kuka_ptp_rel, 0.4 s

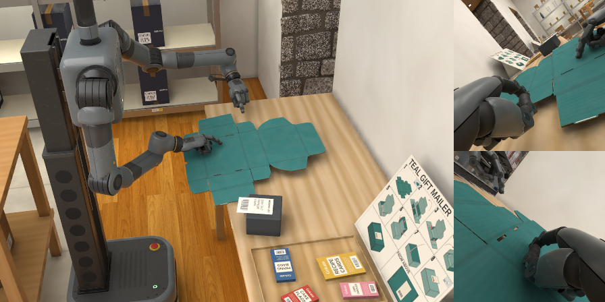R joints -4 14 -64 89 -73 -51 93, 414 69 783, 52 9 -85, 84 14 53, 0, tips 35 78 94, 30 110 121, 6 40 65, -13 38 59. L joints 25 40 -7 61 104 -81 -88, 577 306 831, 11 -42 -90, -24 87 -43, 0, tips 35 -77 95, 30 -110 121, 6 -40 65, -13 -37 59. Torso joints 699. Base. Camera 320 -1680 2021, 8 81 -57, 99 -12 -3

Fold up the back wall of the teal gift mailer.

R: PTP_REL {A1 4.54, A2 0.76, A3 -3.48, A4 -9.78, A5 -16.90, A6 -5.97, A7 18.74}
R: SET_thumb({thumb_x -0.1, thumb_y 0.5, thumb_z 1.0})
L: PTP_REL {A1 -0.23, A2 -0.44, A3 0.02, A4 0.42, A5 0.08, A6 0.32, A7 0.17}
